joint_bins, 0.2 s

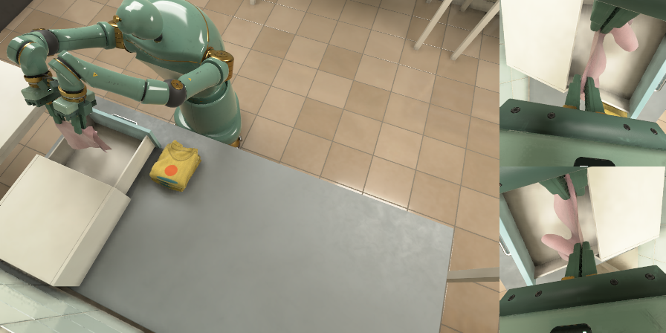R joints 144 20 -76 70 -128 121 99, 666 -92 278, 44 17 -88, 89 2 45, 2. L joints 140 -1 -62 54 126 -134 13, 669 -6 279, 45 -11 -89, -89 -1 -45, 9. Torso joints 76. Base. Camera 886 690 1060, -35 -17 -92, -38 92 -2

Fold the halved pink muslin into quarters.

130 128 127 129 127 129 128 0 129 129 128 130 128 128 129 11 128 128 128 128
